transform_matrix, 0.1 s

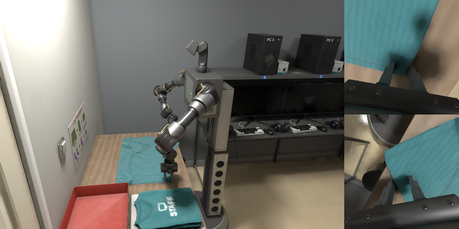R 204 -271 14, 2 3 -100, 70 71 3, 35. L 303 251 14, 3 0 -100, -100 -1 -3, 35. Base. Camera 480 1498 1025, -14 -91 -39, -99 14 2
right matrix: -0.713 0.701 0.018 0.204 0.701 0.712 0.026 -0.271 0.005 0.032 -0.999 0.014; gripper: 0.035
left matrix: 0.009 -0.999 0.031 0.303 -1.000 -0.009 0.001 0.251 0.000 -0.031 -1.000 0.014; gripper: 0.035
base: 0.000 0.000 0.000

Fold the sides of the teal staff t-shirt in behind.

right matrix: -0.713 0.701 0.011 0.207 0.701 0.712 0.022 -0.268 0.008 0.023 -1.000 0.012; gripper: 0.029
left matrix: 0.010 -1.000 0.023 0.306 -1.000 -0.010 -0.004 0.252 0.004 -0.023 -1.000 0.012; gripper: 0.027
